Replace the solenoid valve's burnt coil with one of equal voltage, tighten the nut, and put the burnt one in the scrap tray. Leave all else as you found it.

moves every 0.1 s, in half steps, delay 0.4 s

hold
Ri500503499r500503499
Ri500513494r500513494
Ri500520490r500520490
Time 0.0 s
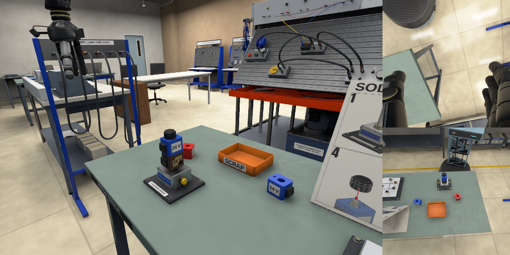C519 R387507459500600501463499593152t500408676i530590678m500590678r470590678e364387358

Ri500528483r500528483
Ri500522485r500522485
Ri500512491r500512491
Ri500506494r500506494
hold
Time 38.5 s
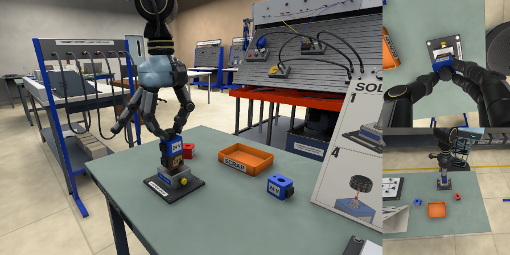C519 R484540379499600500411499455025t500473676i530518678m500522678r470621660e389404376

Rt500512496i500491496m500491497r500501499
Rt500521492i500484492m500483494r500497502
Rt500515494i500488494m500488495r500493506
Rt500515494i500488494m500488495r500492506
Rt500518493i500486493m500485494r500494504
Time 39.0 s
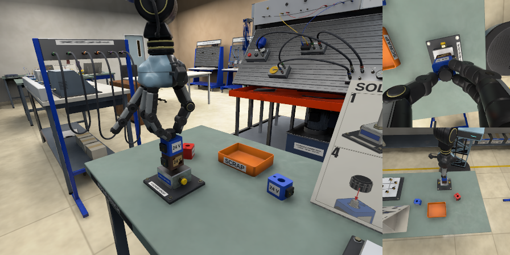C519 R484540379499600500411499455025t500473676i530513679m500521678r470621660e389404376

Rt500519492i500484493m500484494r500495503
Rt500521492m500483494r500494504
Rt500520492r500493504
Rt500519492i500485493m500484494r500493504
hold
R502496501r500496502
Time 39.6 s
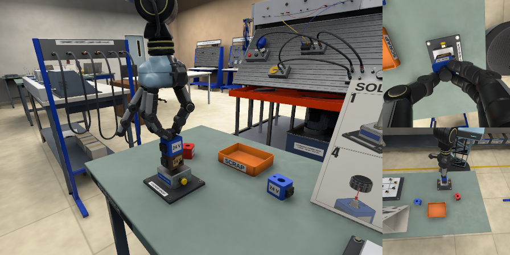C519 R484540379499600500411499455020t500476675i530511677m500519677r470610668e389404376

Rr500496502
Rt500520492i500484493m500482493r500496502
Rt500523490i500481491m500480492r500497501
Rt500526488i500479489m500478490r500497501
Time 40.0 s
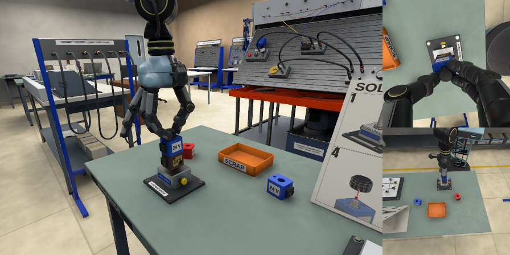C519 R484540379499600500411499455019t500477675i530510677m500519677r470603673e389404376

R501496498498492499500t500527487i500478489m500476490r500497501
R501496498498478499500t500528487i500477489m500475490r500497501
R499496498500458500500
R497494495501440498500
R498494493501428498500
R498496493500424500500
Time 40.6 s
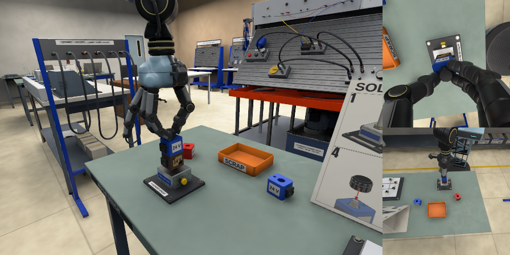C519 R484540379499600500411499455019t500477675i530510677m500519677r470597675e389404376

R500496494500424500500
R500496494500426500500
R500496492502426499500
R502496492502424499500i500481490m500474488
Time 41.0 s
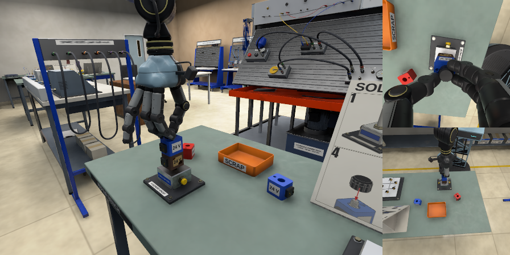C519 R484540378499600499436499423019t500477674i530510677m500519678r470594676e390402371

R502496492500424500500
R504496493500426500500
R503496495500426500500
R503496495502424499500
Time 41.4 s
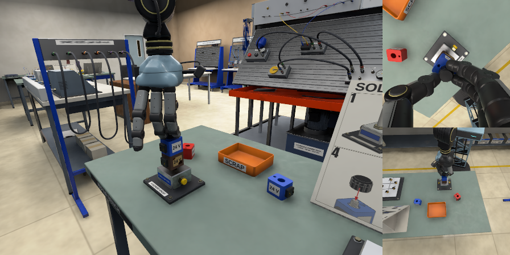C519 R483540377499600499485499401019t500478674i530508677m500520678r470594676e392400364

R505496495502424501500
R505496497502424501500
R505496497500424500500
R504496499501426498500i500482491
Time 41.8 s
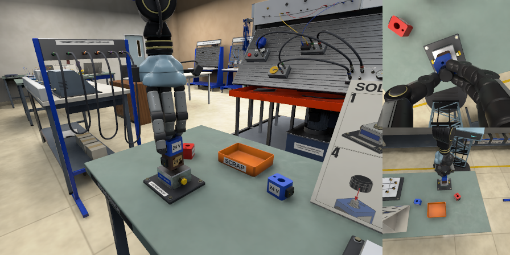C519 R483540376500600499539499408019t500477675i530508677m500519678r470594676e394399358

R506496500502426501500
R506496500502426501500
R506498500502424501500
R506496502500424500500
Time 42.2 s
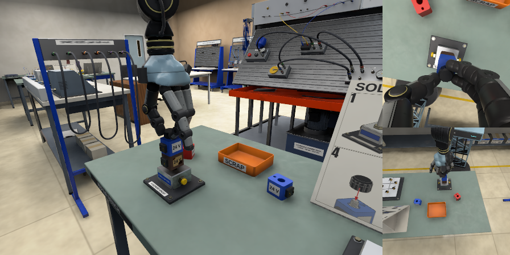C519 R484540375500600499581499442019t500477674i530508677m500519677r470594676e397398352

R506496502500426500500
R504496501502426501500
R503496503502426501500
R503496505500426500500
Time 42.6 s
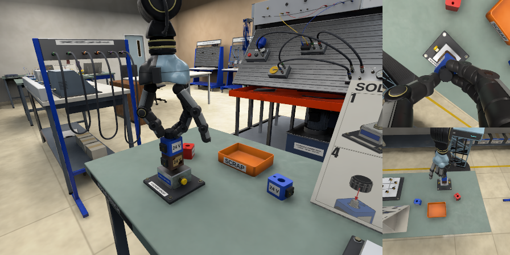C519 R485540375501600499599499486019t500477674i530508677m500519677r470594676e399398347

R503496505500426500500
R503496505499426502500
R503496505499426502500
R500496506500426500500
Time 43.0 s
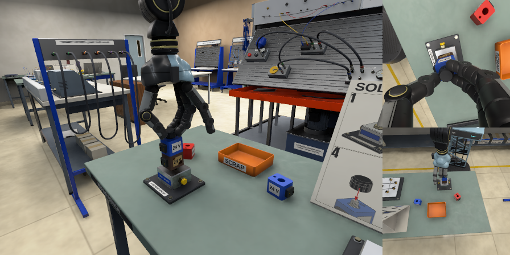C519 R486540375501600500589499546019t500477674i530508677m500519677r470594676e402398341

R500496506502426501500
R498496506499426502500
R498496506499426502500
R497496505500426500500i500483492m500473488
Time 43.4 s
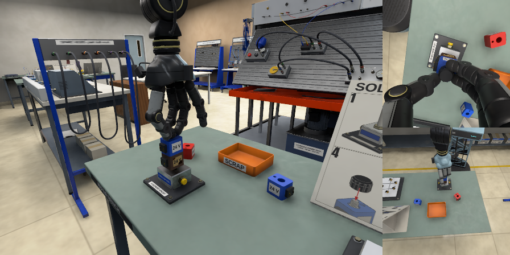C519 R487539376501600500558500582019t500477674i530508677m500519677r470594676e405399337

R497496505500426500500
R495496505500426500500
R495496503500426500500
R495496503500426500500
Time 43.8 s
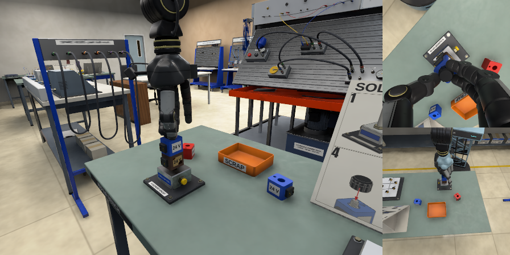C519 R487539377500600500507500600019t500477674i530508677m500519677r470594676e407400332

R495496503499426502500
R495496503499426502500
R493496502500426500500
R493496502501426498500
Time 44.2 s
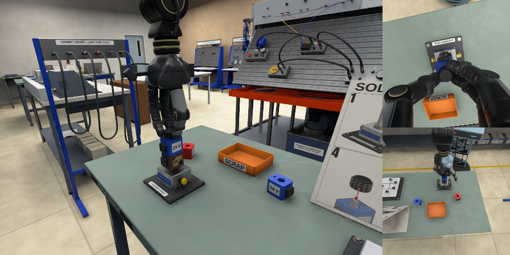C519 R487539378500600501448499585019t500477674i530508677m500519678r470594676e409401327

R494496500500426500500e513508468
R494496500500426500500
R494496498500426500500
R494496498500426500500
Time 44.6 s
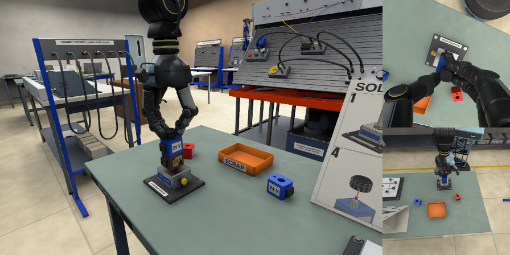C519 R486539379499600501415499552019t500477674i530508677m500519677r470594676e412403321

R494496498500434500500
R496496499501450498500
R496496499501468498500
R498496499500486500500
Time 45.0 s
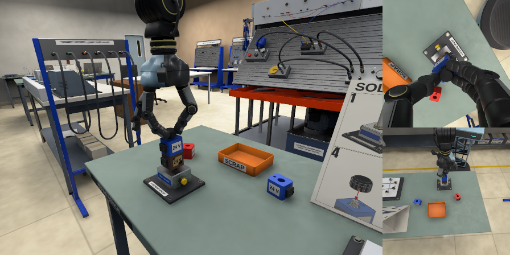C519 R485539379499600500400499493019t500477674i530508677m500519678r470594676e415405315

hold
hold
Rt500521491i500487494m500479491
Rt500507497i500496498m500493497
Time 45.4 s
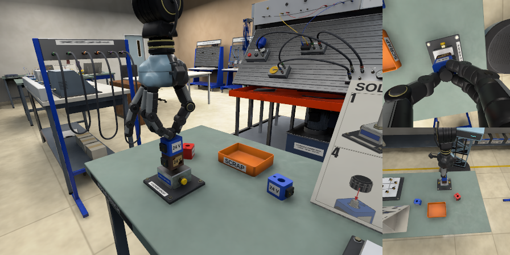C519 R484539379499600500410499456019t500477674i530508677m500519677r470594676e416406310

Rt500499500i500501500m500500501
Rm500501500
hold
Rt500500499i500500499m500500499
Rt500498499i500502499m500502499
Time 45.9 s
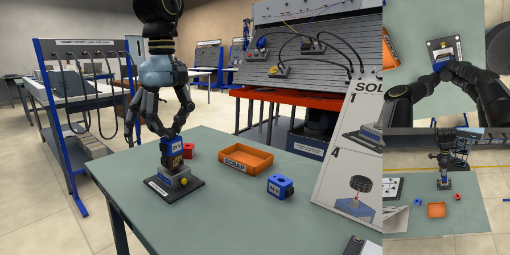C519 R484539379499600500411499455020t500477675i530508677m500520678r470594676e416406310

Rt500493500i500510500m500507500r500510495
Rt500487501i500520500m500512500r500519489
Rt500486501i500529500m500512500r500520489
Rt500490501i500519500m500507500r500519487
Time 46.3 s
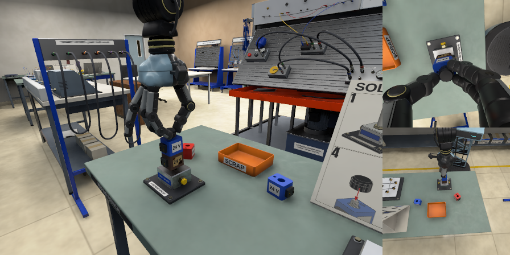C519 R484539379499600500411499455024t500475675i530510677m500522678r470594676e416406310

R500500500t500496501i500508501r500512491
R500500500500504500500t500500501i500499501r500508493
R502500501500520500500t500502500r500505496
R504500501500542500500t500503500
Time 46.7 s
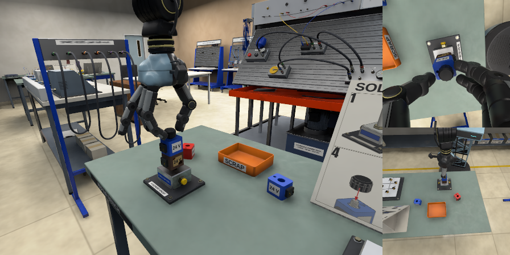C519 R484539379499600500411499455040t500467675i530523677m500530678r470607670e416406310

R506500502500568500500
R506500502500590500500
R506500500500600500500
R507500498498600499500
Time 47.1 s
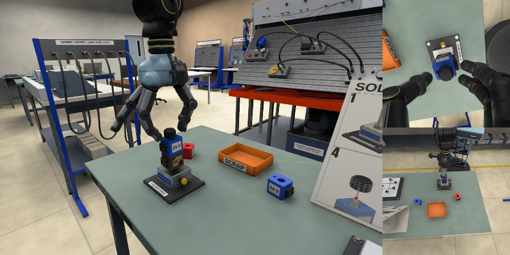C519 R484539379499600500408499461050t500461676i530535678m500534678r470623658e416406311

R507500496498600499500
R507500496500600500500
R505498495500600500500
R503498495500600500500
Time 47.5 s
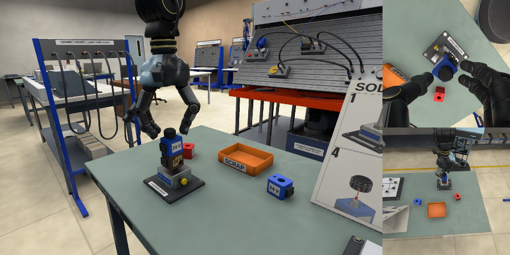C519 R486539379499600501402499519048t500463676i530534678m500534678r470624657e413403318

R503500495500600500500
R502500492500600500500
R502498492500598500500
R500498494498596499500
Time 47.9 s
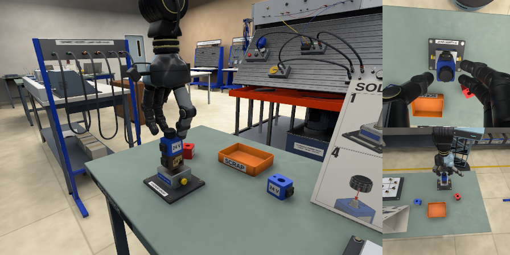C519 R487539378499600501440499580048t500463676i530534678m500534678r470624657e410401326

R498500493498596499500
R498502493500596500500
R496500493500594500500
R493498494500594500500
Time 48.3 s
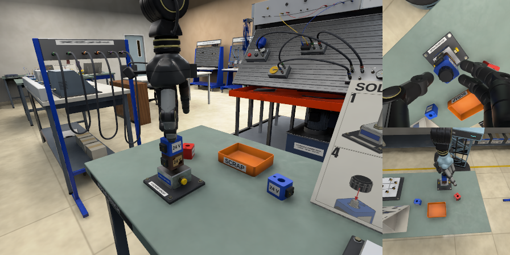C519 R487539377500600501510499600048t500463676i530534678m500534678r470624657e407400332

R493498496500596500500
R493498496500596500500
R495500497500594500500
R492500498500594500500
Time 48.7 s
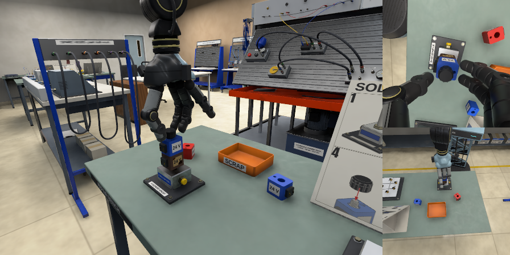C519 R487539376501600501572499570048t500463676i530534678m500534678r470624657e404399339

R492502500500596500500
R493502502500596500500
R493502502498596499500
R493500504498594501500
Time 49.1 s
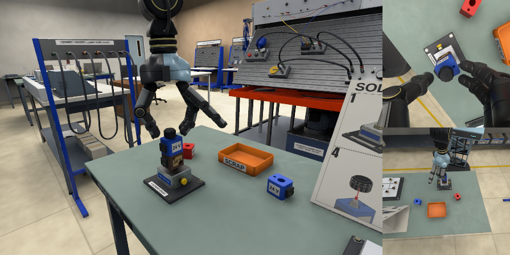C519 R485539375501600500599499515048t500463676i530534678m500534678r470624657e400398345

R494500507500594500500
R496500507500596500500
R496498507500596500500
R498498508500596500500
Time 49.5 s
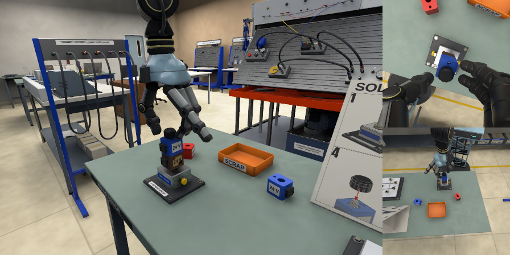C519 R484539375501600500580499440048t500463676i530534678m500534678r470624657e397398352

R498500506500594500500
R500500506500594500500
R502500507500596500500
R502500507498596499500
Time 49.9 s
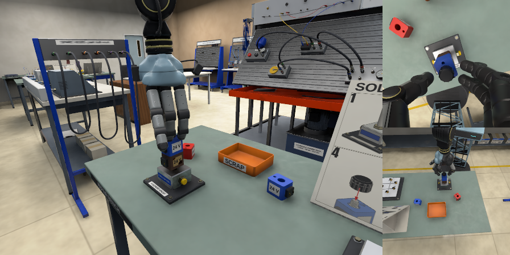C519 R483539377500600499531500405048t500463676i530534678m500534678r470624657e393399359

R503500505498594499500
R505500505500578500500
R505500503500558500500t500502500i500499500m500499500
R502500501500532500500t500505500i500495500m500496500
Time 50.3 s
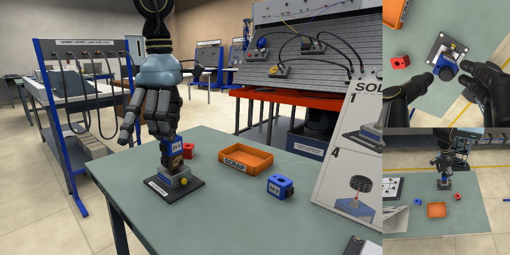C519 R484539378500600500454500411048t500463676i530534678m500534678r470624657e391401367

R499500502500512500500t500505500
Rt500505500i500495500m500496500
Rt500505500i500495500m500496500
Rt500505500i500495500m500496500
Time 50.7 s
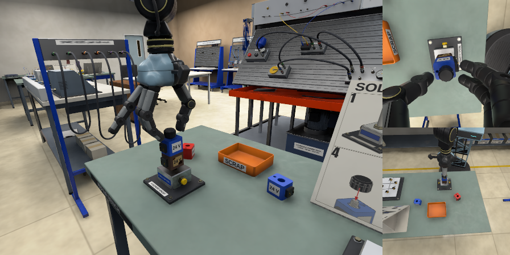C519 R484539379499600500413499451047t500464676i530534678m500534678r470624657e389404375

Rt500505500i500495500m500496500
Rt500505500i500495500m500496500
Rt500505500i500495500m500496500
Rt500505500i500495500m500496500
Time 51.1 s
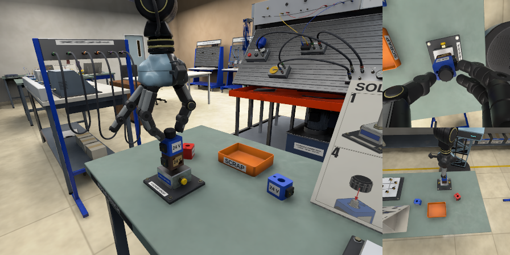C519 R484539379499600500410499456038t500468676i530529678m500530678r470624657e389404376

Rt500500499i500495500m500496500
Rt500499500i500495500m500496501
R501500498i500495500m500496501
R500500500i500495500m500495500
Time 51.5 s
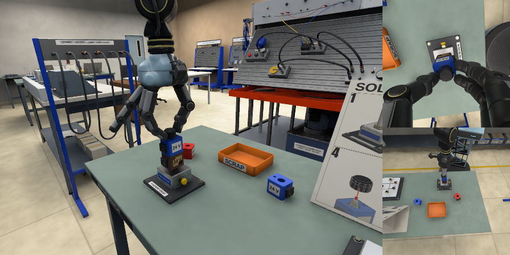C519 R484539379499600500411499455027t500474676i530523678m500525678r470624657e389404376

R500500500i500495500m500500499
R501500498i500495500
Ri500495500
R500500500t500506499i500497499m500495499
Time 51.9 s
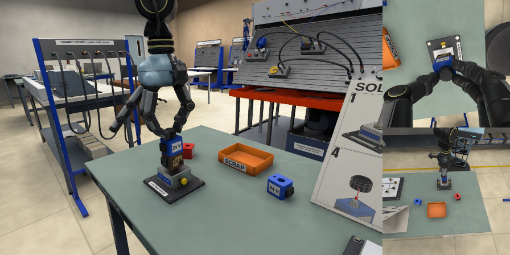C519 R484539379499600500411499455024t500474676i530517678m500521679r470624657e389404376

Rt500518494i500489495m500485496r500496503
Rt500528487i500481490m500477491r500493506
Rt500531485i500478488m500474489r500493506
Rt500527488i500483492m500476491r500492506
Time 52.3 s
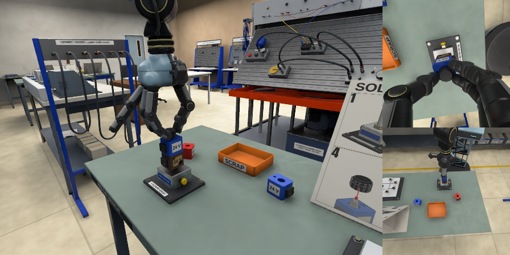C519 R484539379499600500411499455024t500474676i530512679m500521678r470624657e389404376

Rt500529486i500482491m500474489r500492506
Rt500530485m500473488r500492506
Rr500492505
R500498500500498500500r500492505
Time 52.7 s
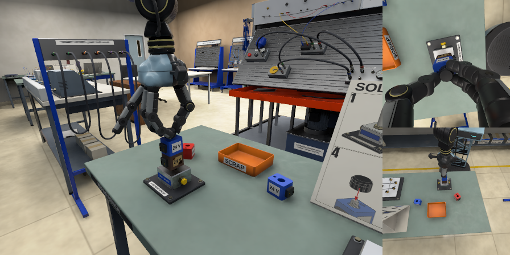C519 R484539379499600500411499455019t500477675i530508676m500519678r470619662e389404376

R498498499500486500500
R497498497500470500500r500493504
R495498497501450498500
R495498495501434498500
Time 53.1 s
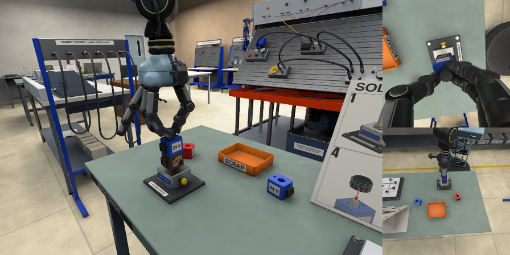C519 R484539379499600500411499455019t500478675i530508676m500519678r470610669e389404376

R495498495500428500500
R497498495500426500500r500498501
R498498493500426500500
R498498491500426500500
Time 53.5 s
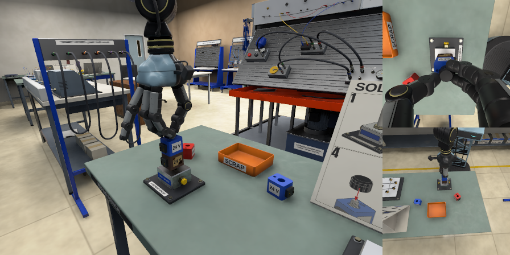C519 R484539379499600500422499438019t500478675i530508676m500519678r470601674e390403373

R500498492502426501500
R500498492502426501500
R502498492502426499500
R504498493501426498500
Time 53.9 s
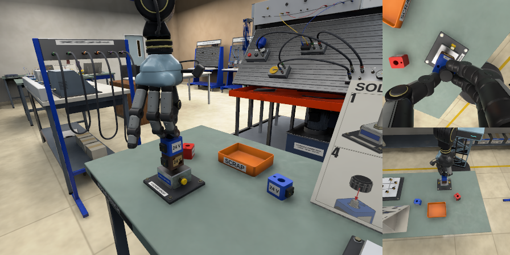C519 R483539378499600499471499404019t500478675i530508676m500519678r470599675e391401367

R504498493500426500500
R504498493500426500500
R506498493502426501500
R505498495502426501500i500483493m500472488r500499500
